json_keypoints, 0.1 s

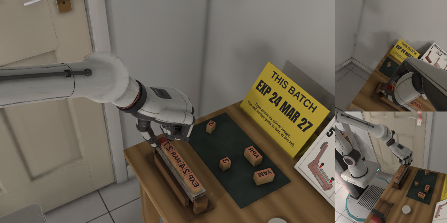R 498 116 843, 0 0 -100, 100 1 0, 7, tips 22 46 176, 22 86 177, 10 62 96, -14 58 85, -30 57 77. Base. Camera 228 -416 1528, 33 63 -71, 88 -47 0
{"arm": {"points": [498.6, 116.3, 963.1, 484.9, 116.2, 843.1, 511.6, 116.5, 843.1], "thumb": [21.5, 45.8, 176.0], "index": [22.1, 85.8, 177.4], "middle": [9.5, 61.8, 95.9], "ring": [-14.2, 57.6, 85.3], "little": [-30.2, 57.1, 76.8]}, "base": [0.0, 0.0, 0.000]}

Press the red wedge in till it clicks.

{"arm": {"points": [498.4, 116.0, 964.6, 488.1, 115.9, 844.6, 508.1, 116.1, 844.6], "thumb": [21.5, 49.8, 175.0], "index": [22.0, 83.4, 176.8], "middle": [9.4, 61.8, 94.8], "ring": [-14.1, 59.5, 83.6], "little": [-29.3, 56.9, 76.7]}, "base": [0.3, 0.0, 0.000]}
